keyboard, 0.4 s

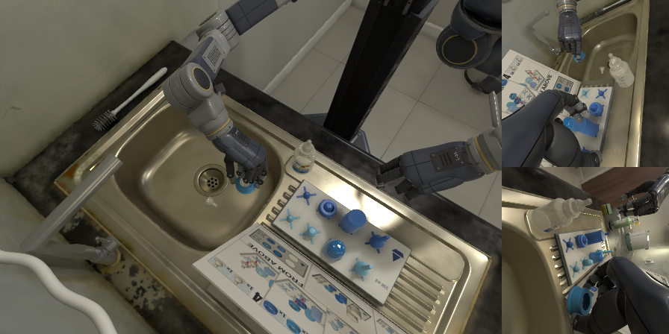R -32 572 223, -9 87 -47, 98 0 -20, 24, tips 15 20 124, 15 73 125, 6 45 63, -10 43 56, -22 42 51. L 280 516 199, 0 100 0, 100 0 6, 51, tips 15 -14 124, 24 -80 125, 7 -80 125, -10 -40 66, -21 -39 60. Base. Camera 835, -3 91 41, 100 4 0

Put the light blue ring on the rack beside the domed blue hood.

R> d58 r13 s31 q8 l1 x16
